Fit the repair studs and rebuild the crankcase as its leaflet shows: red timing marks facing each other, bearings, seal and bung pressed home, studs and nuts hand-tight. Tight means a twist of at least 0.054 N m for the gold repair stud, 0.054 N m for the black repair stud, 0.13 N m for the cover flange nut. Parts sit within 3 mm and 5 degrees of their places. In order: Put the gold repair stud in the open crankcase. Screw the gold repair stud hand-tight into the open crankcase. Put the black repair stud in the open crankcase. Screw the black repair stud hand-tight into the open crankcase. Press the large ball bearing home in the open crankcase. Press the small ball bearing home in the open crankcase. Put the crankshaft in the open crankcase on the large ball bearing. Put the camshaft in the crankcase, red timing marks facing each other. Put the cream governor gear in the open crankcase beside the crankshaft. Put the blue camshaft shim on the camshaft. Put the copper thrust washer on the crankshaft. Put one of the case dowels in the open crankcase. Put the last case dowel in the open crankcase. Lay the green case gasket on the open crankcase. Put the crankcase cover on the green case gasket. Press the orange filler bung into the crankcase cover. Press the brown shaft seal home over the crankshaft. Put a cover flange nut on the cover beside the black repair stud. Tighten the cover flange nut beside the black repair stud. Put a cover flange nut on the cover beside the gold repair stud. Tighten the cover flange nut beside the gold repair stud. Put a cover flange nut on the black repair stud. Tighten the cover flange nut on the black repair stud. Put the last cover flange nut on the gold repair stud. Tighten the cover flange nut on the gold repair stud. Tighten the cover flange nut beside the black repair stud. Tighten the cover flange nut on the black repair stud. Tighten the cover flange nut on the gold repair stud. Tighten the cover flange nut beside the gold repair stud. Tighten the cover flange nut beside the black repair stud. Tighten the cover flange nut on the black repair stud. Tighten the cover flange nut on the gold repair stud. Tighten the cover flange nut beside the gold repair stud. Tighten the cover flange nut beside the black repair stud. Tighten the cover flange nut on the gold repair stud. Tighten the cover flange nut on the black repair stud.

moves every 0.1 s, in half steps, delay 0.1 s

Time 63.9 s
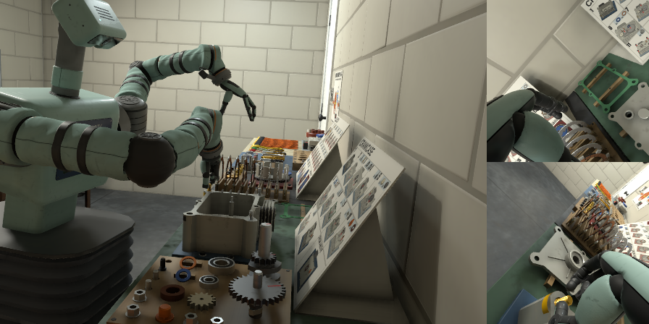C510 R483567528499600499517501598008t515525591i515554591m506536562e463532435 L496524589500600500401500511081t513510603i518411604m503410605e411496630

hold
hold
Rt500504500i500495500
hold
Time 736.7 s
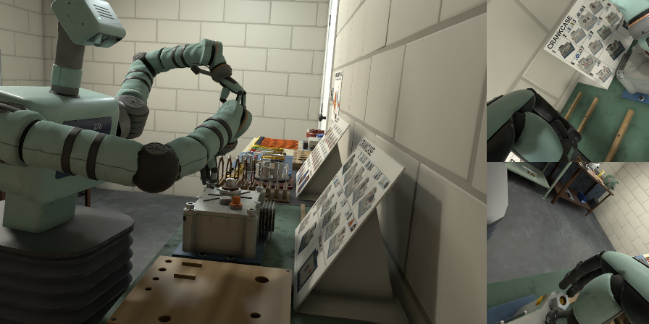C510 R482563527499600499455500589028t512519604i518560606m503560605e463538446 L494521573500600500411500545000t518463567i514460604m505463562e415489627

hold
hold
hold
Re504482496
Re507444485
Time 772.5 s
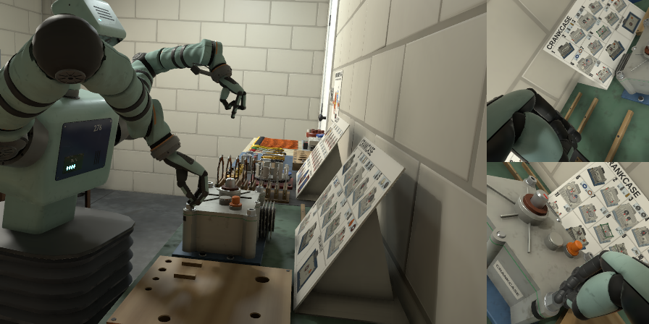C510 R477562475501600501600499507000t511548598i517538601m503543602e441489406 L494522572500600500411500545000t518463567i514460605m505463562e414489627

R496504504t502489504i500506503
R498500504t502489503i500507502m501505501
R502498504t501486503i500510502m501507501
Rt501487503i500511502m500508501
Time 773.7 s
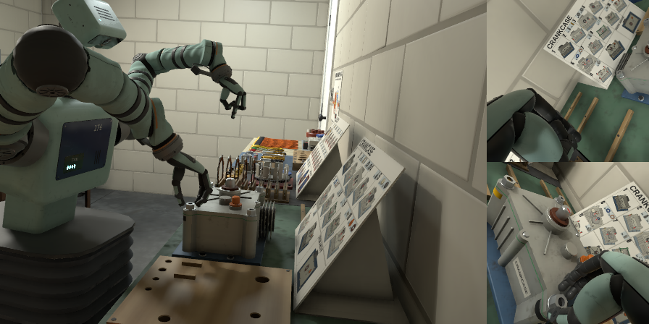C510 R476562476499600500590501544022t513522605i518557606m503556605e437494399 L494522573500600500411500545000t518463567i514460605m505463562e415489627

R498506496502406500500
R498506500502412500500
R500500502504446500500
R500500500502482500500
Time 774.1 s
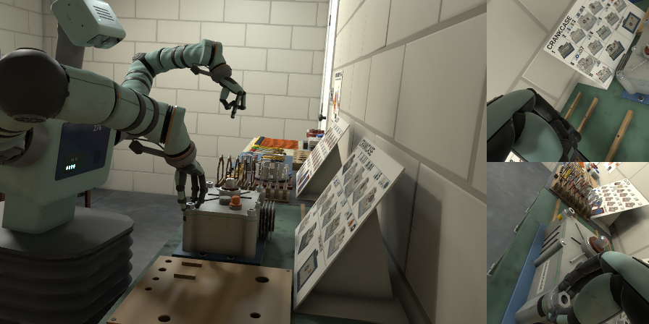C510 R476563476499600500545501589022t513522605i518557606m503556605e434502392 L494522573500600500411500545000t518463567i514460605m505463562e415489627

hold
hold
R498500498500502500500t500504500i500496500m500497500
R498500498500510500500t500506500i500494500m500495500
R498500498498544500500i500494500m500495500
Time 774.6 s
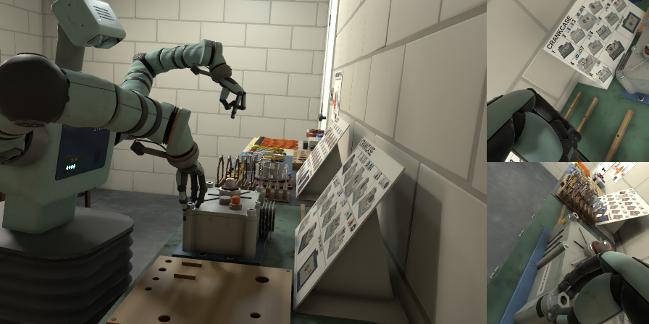C510 R477563476499600500542500591021t513523605i518557606m503556605e434503392 L494522573500600500411500545000t518463567i514460605m505463562e415489627

R496500498498578500500t500505500i500494500m500495500
R496500500500594500500
R498500500500600500500t502514496i499490497m500495498
R498500500500574498500t504529487i499481491m501489495
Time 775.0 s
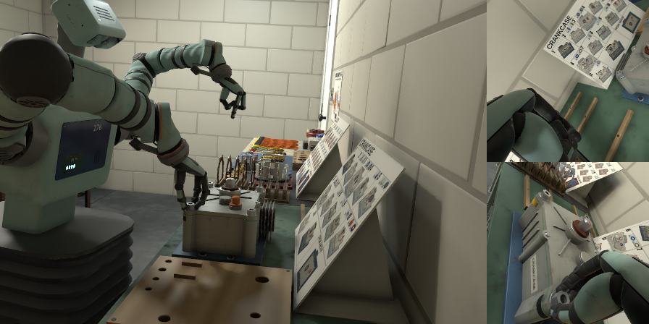C510 R477563476499600500581501559012t512527605i518551606m503552606e435496395 L494522573500600500411500545000t518463567i514460605m505463562e415489627

Rt505536480i498475487m501485493
R500502496500506498500t503530483i498480490m501487494
Rt501526486i498484492m501489495
Rt503514492i498490494
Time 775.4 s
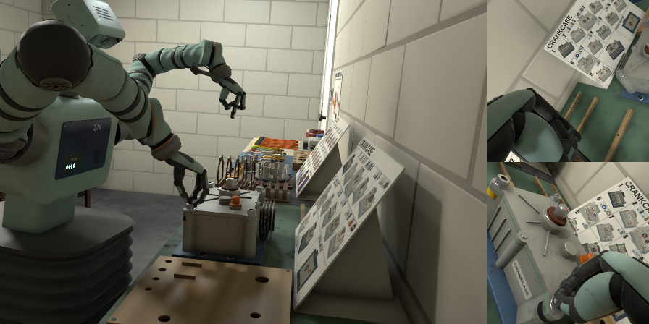C510 R476561478501600501595499530000t513543599i518540602m502549605e438492401 L494522574500600500411500545000t518463567i514460605m505463562e415489627

Rt502496504i500500501m501498501
Rt500473514i502515508m500508507
Rm500509507
R496508500t500473509i500519506m499514506
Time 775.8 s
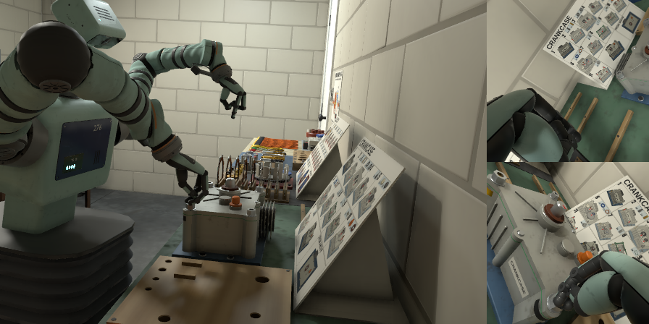C510 R477562476500600501595499530000t513553595i518535599m503540600e438492401 L494522572500600500411500545000t518463567i514460605m505463562e415489627

R498512500500500502500t501479504i499517503m500515503
R502512500t501485502
Rt500492500
Ri500502500m501502500
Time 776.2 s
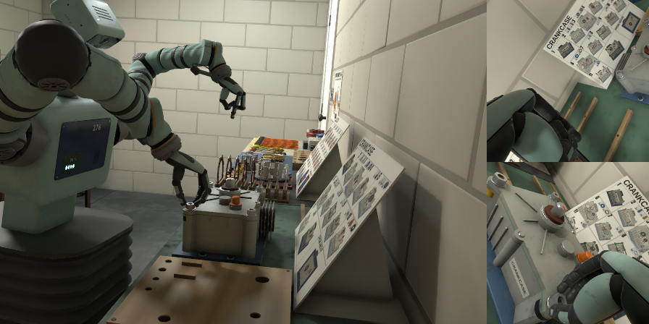C510 R477562476500600501596500530018t513524604i518555605m503556605e438492401 L494522573500600500411500545000t518463567i514460605m505463562e415489627

Rm501499500
hold
hold
R498500498500458502500t500500501
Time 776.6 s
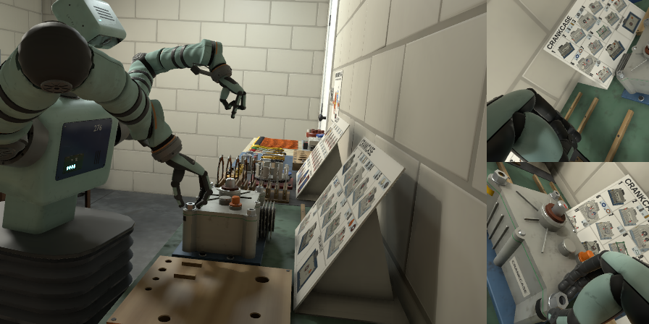C510 R476562476500600501595500530023t513522604i518557605m504557606e438492401 L494521573500600500411500545000t518463567i514460605m505463562e415489627

R498502498500418502500
R498500496502406500500
R498498496502406500500
R500498498502404498500
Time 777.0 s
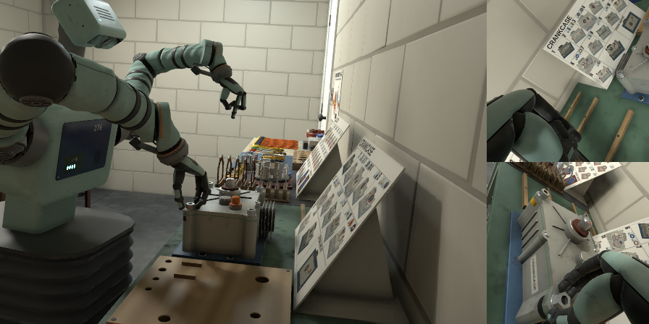C510 R476563476498600499570502571023t513521605i518557605m504556606e434498394 L494522573500600500411500545000t518463567i514460605m505463562e415489627

R500498500502404500500
R500500500502402500500
R498500498502406500500
R496500498502438502500
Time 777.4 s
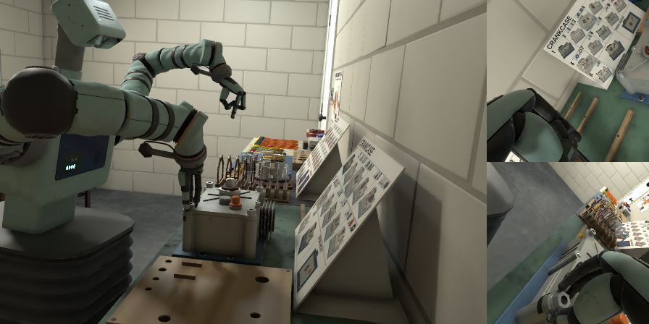C510 R477563476500600499505501600022t513522605i518557605m504556605e438509393 L494522573500600500411500545000t518463567i514460605m505463562e415489627

R496498500502476502500
hold
hold
R498498498500502500500t500503500i500497500m500497500
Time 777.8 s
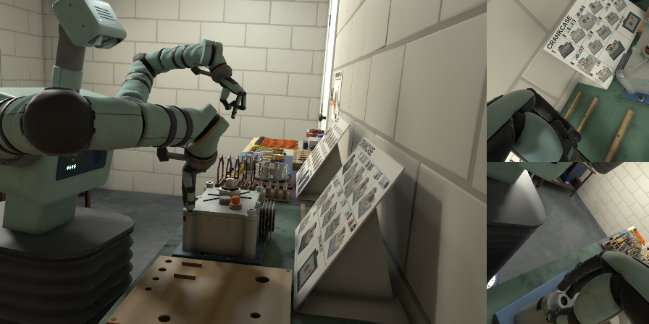C510 R476563476499600500477500597023t513522605i518557605m504556605e442514395 L494522573500600500411500545000t518463567i514460605m505463562e414489627

R498498498500510500500t500506500i500495500m500495500
R498498498500534500500t500506500i500494500m500494500e481480485
R498500498498558500500t500506500i500494500m500494500
R496500498498570500500t500506500i500494500m500495500
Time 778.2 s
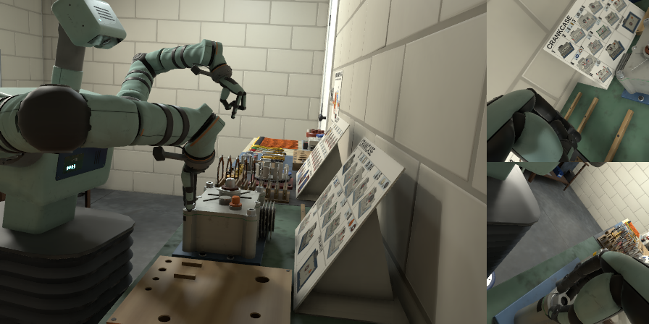C510 R476563476499600500489500599015t513526605i518553606m504553606e440511394 L494522573500600500411500545000t518463567i514460605m505463562e415489627

R496500498500574498500t502516494i499489496m500494497
R496500498502576498500t504531485i498480491m500488494
R496500500502570500500t505534482i498478489m500487493
R498502498502544500500t501528486i497482492m501488495
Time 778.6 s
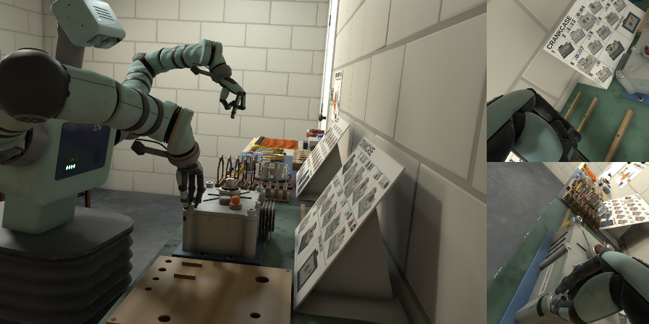C510 R476563476500600500544500590003t516533604i519547604m503550605e434500392 L494522573500600500411500545000t518463567i514460605m505463562e415489627

Rt502525486i497489494m502486494
Rt500490505i500510505m503494498
Rt501477511i502514506m502495499
Ri501513506
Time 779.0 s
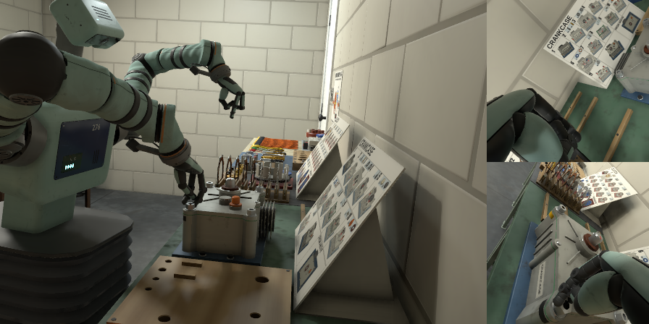C510 R476563477500600501560500580000t512557592i517535599m502548604e433497394 L494522574500600500411500545000t518463567i514460605m505463562e415489627

Rt501482507
Rt500483505i498503501m500501500
R500510494t499481503i498505499m500506499
R502510498498500502500t499483502i499507499m500506499
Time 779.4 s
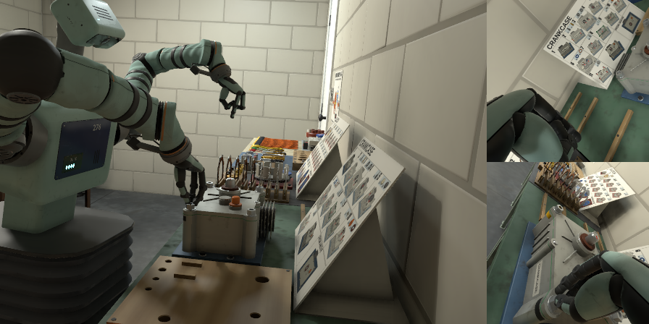C510 R476561476500600501560499580002t514536603i519550606m503551606e432496393 L494521573500600500411500545000t518463567i514460605m505463562e415489627

Rt499491500
Rt499497500
hold
hold
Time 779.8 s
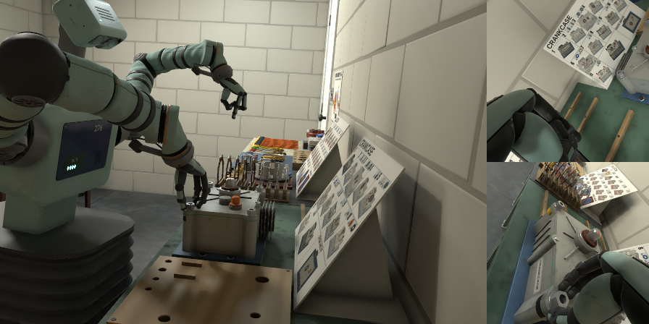C510 R477563476499600500560500580023t513522604i518557605m503557605e433497393 L495522573500600500411500545000t518463567i514460605m505463562e415489627

hold
R498498500
R498498500500484500500
R498500498500458500500
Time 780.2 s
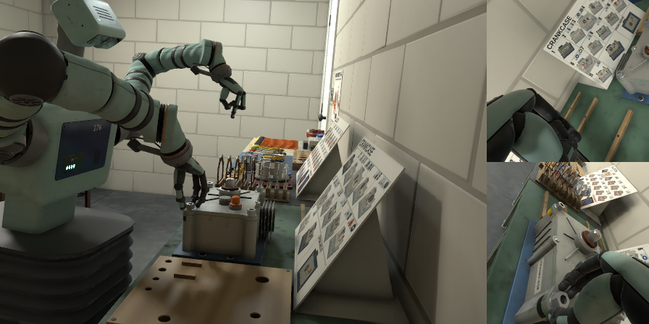C510 R476563476499600500560500580023t512522604i518557605m503557605e433497393 L494522573500600500411500545000t518463567i514460605m505463562e415489627

R498500498500440500500
R498500498500434500500
R498500498502448500500
R498500500502476500500
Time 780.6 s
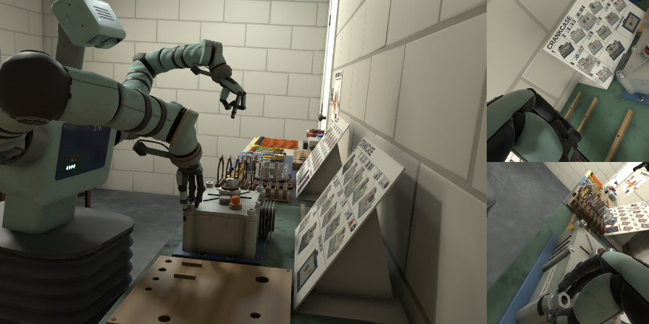C510 R476563476499600499524501597023t512522604i518557605m503557605e435504392 L494522573500600500411500545000t518463567i514460605m505463562e415489627

hold
hold
R496498498500500500500
R498498498
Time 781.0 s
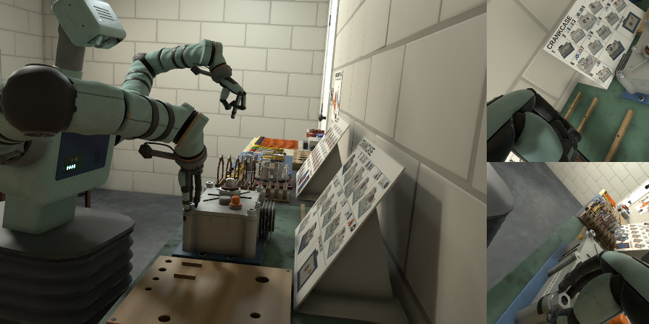C510 R476563476499600500513500599023t512522604i518557605m503557605e436507392 L494522573500600500411500545000t518463567i514460605m505463562e414489627

hold
Rt500506500i500496500m500495500
R498498500500504500500
R498498500498520500500i500496500m500495500
R498498498498548500500t500505500i500496500m500495500
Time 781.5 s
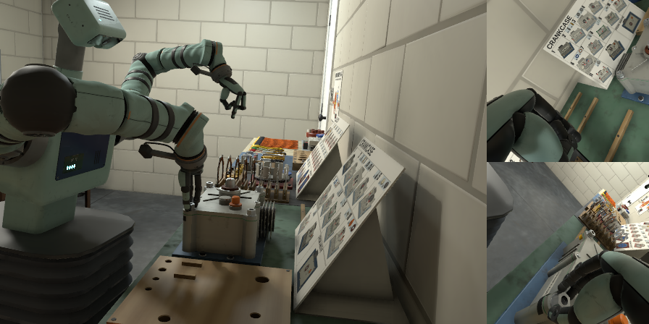C510 R476563476499600500514500599017t512525605i518554605m503554605e436507392 L494522573500600500411500545000t518463567i514460605m505463562e415489627

R498498498500566498500i500496500m500495500
R496498500500572498500t500505500i500495500m500495500
R496500500500574500500t501501500i500498500m500498500
R496500500502576500500t503518494i499489496m501493497
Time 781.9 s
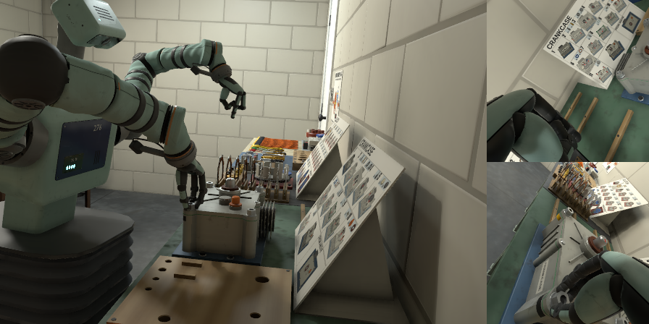C510 R476563476499600499556501583011t512528605i518551606m503550606e433496394 L494522573500600500411500545000t518463567i514460605m505463562e415489627

R498498500502560498500t504531485i498480491m501488494
R500498498502528498500t500506498i499495498m500496498
Rt501515494i498493497m500492497
Rt502523489i497492496m501487495
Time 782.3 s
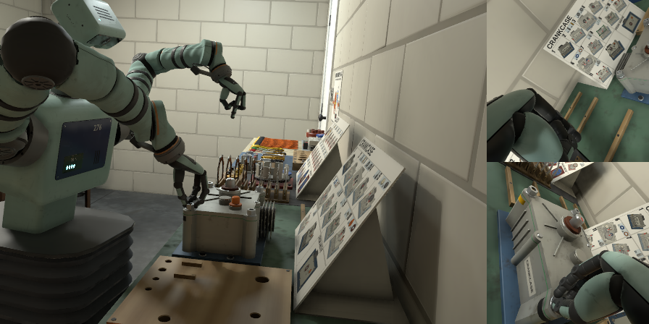C510 R476562477500600501584500554001t514534603i519541602m503552606e434492397 L494522573500600500411500545000t518463567i514460605m505463562e415489627

Rt503524488i498490495m502485494
Rm502485493
Rt505511494i501494497
Rt504502499i501499500m501494497
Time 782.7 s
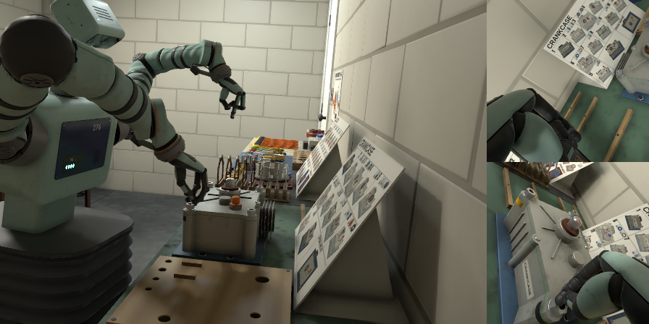C510 R477562478500600501584499554000t510551596i516535599m503545604e434491398 L494522574500600500411500545000t518463567i514460605m505463562e415489627

R487500491t503487507i500509505m501502501
R488498497498500500500t500473510i501519507m500509502
Rt500469510i501522507m500511502
Ri500518505m501509502
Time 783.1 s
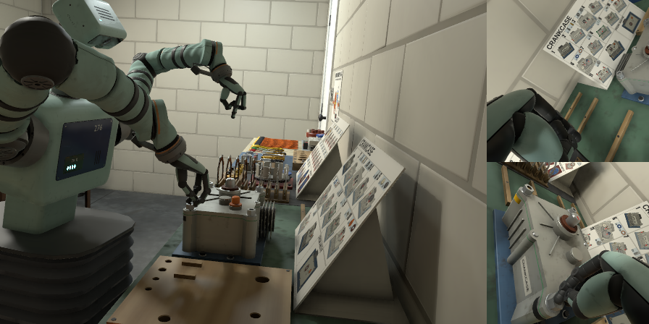C510 R477561476500600501584499554000t511546598i518539601m502548604e434491398 L494521572500600500411500545000t518463567i514460605m505463562e414489627

R498508498t502484504i500512503m501505501
hold
Rt501497501i500501500
R496496498500486500500
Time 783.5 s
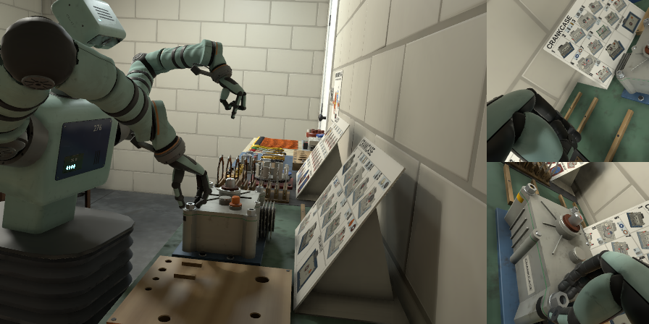C510 R477563476499600500584500554022t512522604i518557605m503556606e434491398 L494522573500600500411500545000t518463567i514460605m505463562e415489627

R496498500500454500500
R498500498500430500500
R500500496500422500500
R500498498502436500500
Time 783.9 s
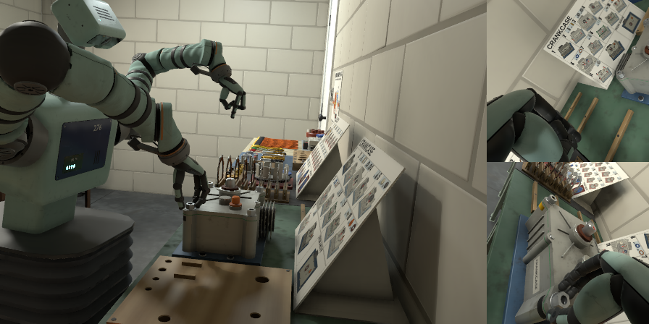C510 R476563476499600499564501577023t513521605i518557605m504557606e433494395 L494522573500600500411500545000t518463567i514460605m505463562e415489627

R498498500504468500500
hold
hold
hold
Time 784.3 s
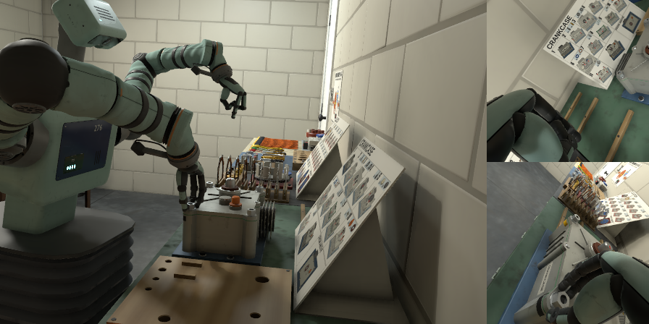C510 R477563476499600501539500592023t513521605i518557605m504557606e434499393 L494522573500600500411500545000t518463567i514460605m505463562e415489627

hold
R498498498500502500500t500507500i500495500m500494500
R498500498498508500500
R498500498498534500500t500507500i500495500m500494500
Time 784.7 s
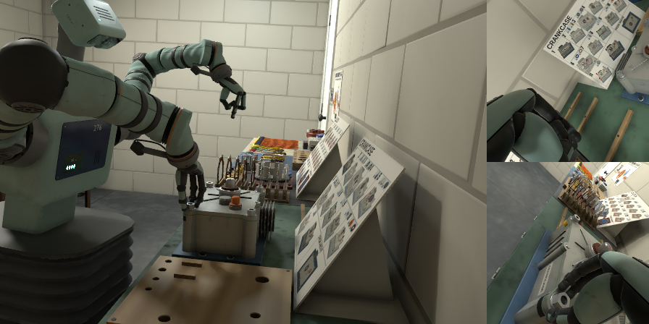C510 R476563476499600501540500592021t513522605i518556605m504556606e433499393 L494522573500600500411500545000t518463567i514460605m505463562e415489627

R498498498500558500500t500506500i500494500m500499500
R496498498500570500500i499494500
R496498500500576500500t501516494i499489496m500493497
R498500500500576500500t504530485i498480491m501486494
